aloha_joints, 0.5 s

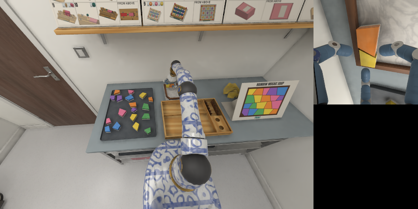R joints 8 73 16 34 -15 58 -147, 781 -37 62, 28 1 -96, -82 53 -23, 50, tips 0 -33 134, 29 17 135, -28 16 134. Torso joints 588. Base. Camera 15 146 745, 61 -4 -79, -6 -100 0
[0.138, 1.266, 0.271, 0.595, -0.260, 1.019, -2.573, 0.36, 0.000, -0.033, 0.134, 0.029, 0.017, 0.135, -0.028, 0.016, 0.134, 0.588, 0.000, 0.000, 0.000]

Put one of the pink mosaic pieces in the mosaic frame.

[0.031, 1.016, 0.238, 1.062, -0.270, 0.862, -2.327, 0.35, 0.000, -0.034, 0.134, 0.029, 0.017, 0.134, -0.028, 0.016, 0.134, 0.588, 0.000, 0.000, 0.000]
